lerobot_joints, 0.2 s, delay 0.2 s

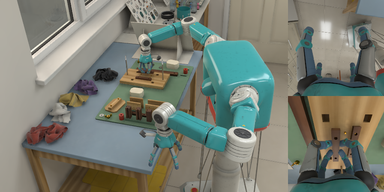R joints 38 86 -45 91 89 -78 -8, 419 -538 69, 0 0 -100, 92 39 0, 23, tips 0 -19 122, 18 0 122, 0 18 121, -20 0 121. L joints 67 92 -53 117 -77 92 -18, 384 397 219, 0 0 -100, 51 -86 0, 126, tips 0 73 123, 73 0 123, 0 -73 123, -73 0 123. Torso joints 406. Base. Camera 460 1419 1224, -1 -82 -57, -100 5 -6
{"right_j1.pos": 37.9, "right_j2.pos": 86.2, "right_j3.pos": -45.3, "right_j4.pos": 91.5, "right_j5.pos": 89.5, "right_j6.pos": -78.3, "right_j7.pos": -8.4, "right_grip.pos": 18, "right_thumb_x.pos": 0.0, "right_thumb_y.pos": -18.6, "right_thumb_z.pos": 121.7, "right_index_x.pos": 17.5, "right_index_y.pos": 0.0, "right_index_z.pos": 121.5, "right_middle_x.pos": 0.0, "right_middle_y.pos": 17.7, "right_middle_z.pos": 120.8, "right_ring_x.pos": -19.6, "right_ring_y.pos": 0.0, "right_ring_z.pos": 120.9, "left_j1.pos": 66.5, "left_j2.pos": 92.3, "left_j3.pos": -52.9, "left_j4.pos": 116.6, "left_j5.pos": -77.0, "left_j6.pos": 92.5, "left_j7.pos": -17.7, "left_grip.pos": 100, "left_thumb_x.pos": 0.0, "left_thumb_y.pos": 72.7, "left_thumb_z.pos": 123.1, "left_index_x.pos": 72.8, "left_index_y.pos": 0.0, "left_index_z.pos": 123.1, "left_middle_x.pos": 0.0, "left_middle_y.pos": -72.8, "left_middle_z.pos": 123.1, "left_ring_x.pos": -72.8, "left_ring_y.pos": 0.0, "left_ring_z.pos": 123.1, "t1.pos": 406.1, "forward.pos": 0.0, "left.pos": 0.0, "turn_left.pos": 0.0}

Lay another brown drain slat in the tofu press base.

{"right_j1.pos": 37.6, "right_j2.pos": 85.7, "right_j3.pos": -45.5, "right_j4.pos": 91.3, "right_j5.pos": 88.9, "right_j6.pos": -77.7, "right_j7.pos": -8.3, "right_grip.pos": 7, "right_thumb_x.pos": 1.0, "right_thumb_y.pos": -7.6, "right_thumb_z.pos": 116.7, "right_index_x.pos": 1.6, "right_index_y.pos": -2.0, "right_index_z.pos": 113.5, "right_middle_x.pos": 4.0, "right_middle_y.pos": 5.7, "right_middle_z.pos": 114.8, "right_ring_x.pos": -7.6, "right_ring_y.pos": -2.0, "right_ring_z.pos": 114.9, "left_j1.pos": 66.5, "left_j2.pos": 92.3, "left_j3.pos": -52.9, "left_j4.pos": 116.6, "left_j5.pos": -77.0, "left_j6.pos": 92.5, "left_j7.pos": -17.7, "left_grip.pos": 100, "left_thumb_x.pos": 0.0, "left_thumb_y.pos": 72.7, "left_thumb_z.pos": 123.1, "left_index_x.pos": 72.8, "left_index_y.pos": 0.0, "left_index_z.pos": 123.1, "left_middle_x.pos": 0.0, "left_middle_y.pos": -72.8, "left_middle_z.pos": 123.1, "left_ring_x.pos": -72.8, "left_ring_y.pos": 0.0, "left_ring_z.pos": 123.1, "t1.pos": 406.1, "forward.pos": 0.0, "left.pos": 0.0, "turn_left.pos": 0.0}
